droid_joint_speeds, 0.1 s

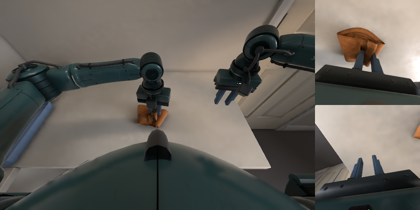R joints 100 60 -98 120 -86 88 -112, 391 -240 914, 0 0 -100, 14 99 0, 28. L joints 77 19 -85 105 80 -92 73, 388 9 850, -1 -4 -100, -21 -98 4, 21. Torso joints 328. Base. Head 0 52. Camera 105 0 1249, 62 0 -78, 0 -100 0

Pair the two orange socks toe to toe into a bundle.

[0.00, 0.00, 0.00, 0.00, 0.00, 0.00, 0.00, 0.75, -0.06, 0.06, 0.08, 0.07, 0.00, 0.13, -0.01, 0.76, 0.000, 0.000, 0.000, 0.00, 0.00, 0.00]
